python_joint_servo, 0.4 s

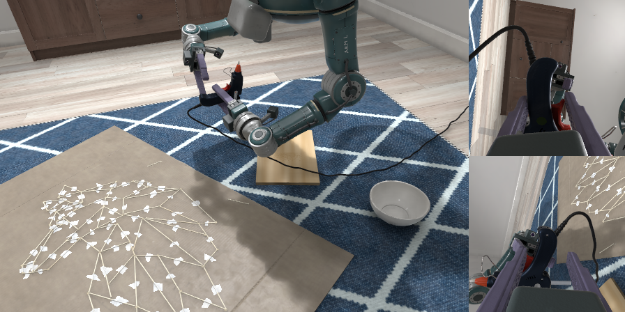R joints 0 30 -14 98 99 -75 -5, 264 -49 318, 1 94 -33, 19 -33 -93, 50. L joints -16 8 -1 83 110 -78 -12, 234 17 307, 27 -96 12, 18 17 97, 44. Torso joints 5. Camera 368 902 766, -14 -79 -60, -97 23 -7
right.servo_j([0.004, 0.519, -0.238, 1.714, 1.721, -1.304, -0.089])
right.gripper.move(0.050)
left.servo_j([-0.280, 0.137, -0.016, 1.456, 1.926, -1.366, -0.217])
left.gripper.move(0.044)
torso.move(0.005)

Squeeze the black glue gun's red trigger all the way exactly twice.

right.servo_j([0.017, 0.503, -0.214, 1.641, 1.802, -1.351, -0.171])
left.servo_j([-0.260, 0.090, -0.032, 1.405, 1.971, -1.412, -0.259])
left.gripper.move(0.034)
